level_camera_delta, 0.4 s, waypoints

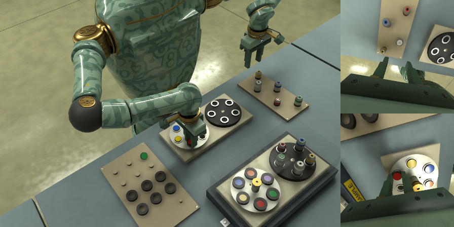R -1 860 649, 1 100 0, -59 1 81, 24. L 248 779 944, 0 100 0, -81 0 -59, 47. Camera 1764, -6 74 67, 100 8 0

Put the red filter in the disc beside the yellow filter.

R501503499500500500496
